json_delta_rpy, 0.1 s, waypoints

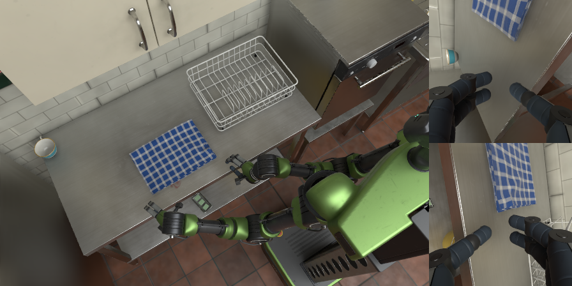R 437 300 977, 77 29 -56, 60 -5 80, 21, tips 0 -20 145, 12 19 147, -12 18 147. L 436 672 979, 77 28 -57, -53 -20 -82, 22, tips 0 20 146, 12 -19 147, -12 -19 147. Camera 12 596 2360, 36 -19 -91, -51 -86 -3

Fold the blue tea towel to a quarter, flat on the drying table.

{"right": {"position": {"x": -17.7, "y": -11.8, "z": -0.6}, "rotation": {"roll": 1.7, "pitch": -6.2, "yaw": 7.9}, "grip": 0.45, "thumb": {"thumb_x": 0.0, "thumb_y": -19.0, "thumb_z": 0.0}, "index": {"index_x": 0.0, "index_y": 19.0, "index_z": 0.0}, "middle": {"middle_x": 0.0, "middle_y": 20.0, "middle_z": 0.0}}, "left": {"position": {"x": -32.5, "y": 19.0, "z": 19.1}, "rotation": {"roll": 2.2, "pitch": -5.1, "yaw": 3.9}, "grip": 0.45, "thumb": {"thumb_x": 0.0, "thumb_y": 19.0, "thumb_z": 0.0}, "index": {"index_x": 0.0, "index_y": -19.0, "index_z": 0.0}, "middle": {"middle_x": 0.0, "middle_y": -19.0, "middle_z": 0.0}}}
